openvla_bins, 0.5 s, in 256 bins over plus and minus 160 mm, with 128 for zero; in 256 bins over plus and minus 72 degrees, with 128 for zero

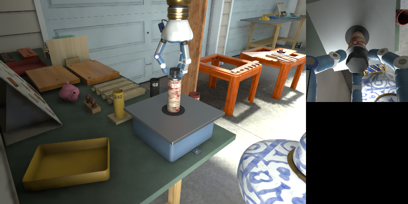R 70 -101 639, 0 88 47, 100 2 -4, 42, tips 0 -28 146, 25 14 147, -25 14 146. Camera 357, 0 -88 -47

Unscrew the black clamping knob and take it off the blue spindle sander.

128 128 128 128 117 122 33 128 130 128 125 126 127 131 127 128
